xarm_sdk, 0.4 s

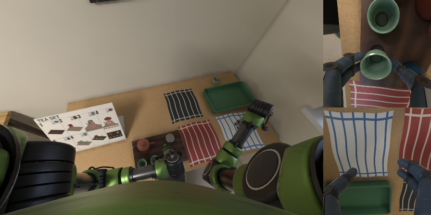R 392 -492 943, 0 0 -100, -31 95 0, 77, tips 0 -48 145, 12 47 147, -12 47 147. L 209 -34 841, 0 0 -100, 95 30 0, 46, tips 0 32 145, 12 -31 146, -12 -32 146. Base. Camera 97 0 1655, 48 1 -87, 2 -100 0
right.set_servo_cartesian([391.9, -491.5, 942.8, 179.9, 0.1, -162.1])
right.set_gripper_position(520)
right.move_thumb(0.0, -47.6, 145.2)
right.move_index(11.5, 46.7, 146.6)
right.move_middle(-11.5, 46.6, 146.7)
left.set_servo_cartesian([209.4, -33.9, 841.3, 179.9, 0.0, 107.4])
left.set_gripper_position(311)
left.move_thumb(0.0, 31.6, 145.2)
left.move_index(11.5, -30.9, 146.0)
left.move_middle(-11.5, -32.3, 146.3)
base.move(0.0, 0.0, 0.0)

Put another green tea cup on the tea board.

right.set_servo_cartesian([391.7, -491.4, 942.9, 179.9, 0.1, -162.1])
right.set_gripper_position(522)
right.move_thumb(0.0, -47.9, 145.2)
right.move_index(11.5, 46.6, 146.6)
right.move_middle(-11.5, 47.0, 146.7)
left.set_servo_cartesian([209.2, -33.4, 828.1, 180.0, -0.1, 106.9])
left.set_gripper_position(212)
left.move_thumb(0.0, 22.9, 143.5)
left.move_index(11.5, -24.4, 144.7)
left.move_middle(-11.5, -24.4, 144.7)
